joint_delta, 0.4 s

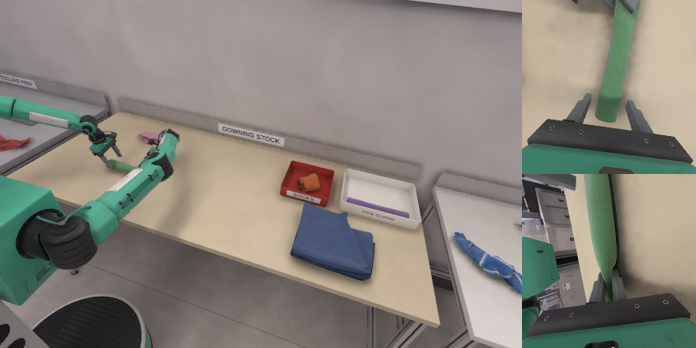R joints 87 3 -111 32 -34 114 -51, 644 -52 28, -77 26 -59, 61 -1 -79, 12. L joints 114 31 -126 96 -71 50 -38, 646 126 57, 16 -23 -96, -98 3 -17, 66. Torso joints 529. Base. Camera -243 -822 901, 76 17 -62, 27 -96 7

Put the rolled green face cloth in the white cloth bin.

R499499500498501503501495 L471489490485484489504499 B500500500
